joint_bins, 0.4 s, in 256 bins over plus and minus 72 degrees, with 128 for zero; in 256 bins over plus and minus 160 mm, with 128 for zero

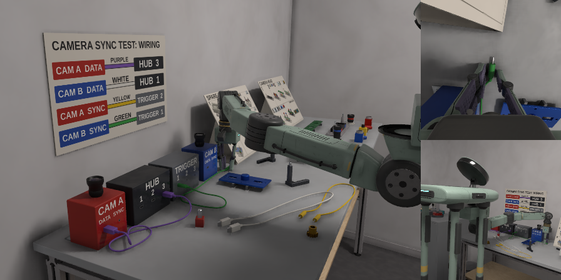R joints 4 99 90 52 -97 -95 29, 809 -335 880, 0 0 -100, -100 -10 0, 21. Torso joints 619. Base. Camera 251 922 1330, 43 -87 -25, -89 -45 0

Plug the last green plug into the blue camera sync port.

128 128 128 128 128 128 128 0 128 128 128 128
